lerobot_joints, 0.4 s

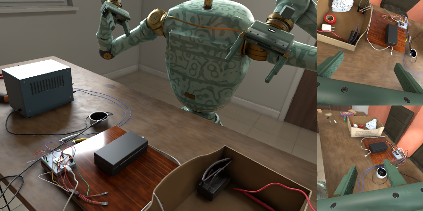R joints 44 46 23 142 -115 113 -58, 408 -222 307, 47 75 -46, 87 -32 38, 58. L joints 89 79 -30 140 131 -111 -85, 436 288 302, 60 -19 -78, -7 -98 19, 110. Torso joints 183. Camera 1079 435 486, -74 -49 -47, -59 80 9
{"right_j1.pos": 44.4, "right_j2.pos": 46.0, "right_j3.pos": 22.8, "right_j4.pos": 141.9, "right_j5.pos": -114.5, "right_j6.pos": 112.8, "right_j7.pos": -57.8, "right_grip.pos": 53, "left_j1.pos": 88.8, "left_j2.pos": 79.1, "left_j3.pos": -30.2, "left_j4.pos": 139.7, "left_j5.pos": 130.9, "left_j6.pos": -111.2, "left_j7.pos": -84.7, "left_grip.pos": 100, "t1.pos": 183.0}

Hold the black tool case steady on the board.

{"right_j1.pos": 54.5, "right_j2.pos": 48.6, "right_j3.pos": 3.1, "right_j4.pos": 128.3, "right_j5.pos": -121.2, "right_j6.pos": 109.8, "right_j7.pos": -61.2, "right_grip.pos": 0, "left_j1.pos": 90.9, "left_j2.pos": 64.1, "left_j3.pos": -38.6, "left_j4.pos": 133.7, "left_j5.pos": 119.9, "left_j6.pos": -119.6, "left_j7.pos": -78.0, "left_grip.pos": 100, "t1.pos": 183.7}
